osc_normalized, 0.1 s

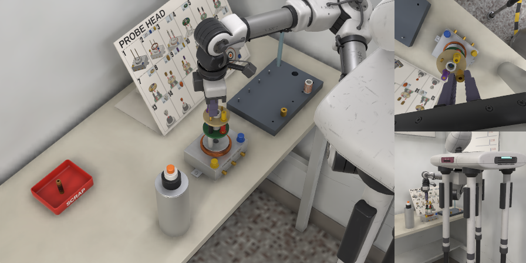R 594 64 209, 0 0 -100, -81 59 -1, 17. Base. Camera -97 766 1258, 48 -45 -76, -70 -72 -1

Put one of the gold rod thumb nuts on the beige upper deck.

[0.007, 0.004, -0.005, 0.000, 0.000, 0.000, 0.80, 0.000, 0.000, 0.000]
